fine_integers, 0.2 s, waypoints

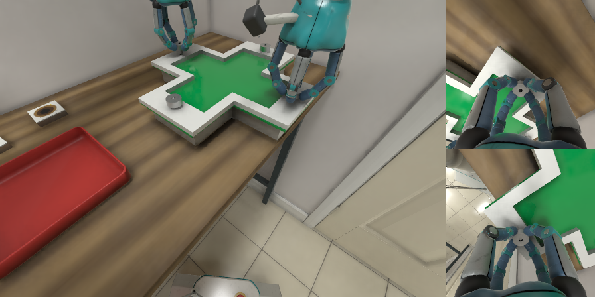R 437 -85 70, 1 1 -100, 93 -37 0, 19, tips 0 -16 122, 16 0 122, 0 16 122, -16 0 122. L 596 147 78, 0 0 -100, 63 77 0, 19, tips 0 16 122, 16 0 122, 0 -16 122, -16 0 122. Base. Head 5 49. Camera 154 7 242, 65 6 -76, 9 -100 0
43700,-8459,6998,-25963,-17643,-151,1893,0,-1606,12202,1609,0,12208,0,1627,12151,-1604,0,12179,59592,14698,7844,-10540,-29594,39,1868,0,1569,12226,1618,0,12221,0,-1639,12229,-1606,0,12171,0,0,0,927,8625

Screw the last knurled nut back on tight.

43689,-8469,6954,-26036,-17527,-138,383,0,-589,11695,-24,100,11379,-100,26,11278,196,100,11079,59686,14697,7584,-10666,-29539,44,406,0,366,11621,110,0,11466,0,149,11316,-10,0,11278,-5,-1,-1,924,8624
